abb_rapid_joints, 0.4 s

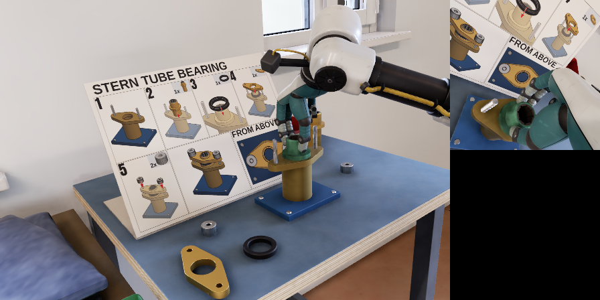R joints -3 14 115 -18 -93 57, 376 -375 127, 0 0 -100, 53 -85 0, 32, tips 15 22 125, 24 69 126, 6 70 126, -10 41 66, -21 39 59. Torso joints 457. Base. Camera 340 350 383, 22 -91 -34, -98 -20 -9
MoveAbsJ [-2.9,14.3,115.2,-17.9,-93.0,57.0], vmax, fine, tool0;
g_MoveTo 32.0;
Set_thumb [15.3,22.1,124.9];
Set_index [23.7,68.6,125.9];
Set_middle [6.5,69.6,125.6];
Set_ring [-10.2,40.7,65.6];
Set_little [-20.9,39.1,59.3];
Set_torso [457.0];
Set_base [0.0,0.0,0.0];

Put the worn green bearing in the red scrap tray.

MoveAbsJ [-3.0,14.3,115.1,-17.8,-92.9,57.1], vmax, fine, tool0;
g_MoveTo 14.6;
Set_thumb [19.0,59.6,110.5];
Set_index [21.7,48.2,119.7];
Set_middle [5.9,51.2,118.2];
Set_ring [-10.2,40.6,60.5];
Set_little [-20.0,39.1,55.8];
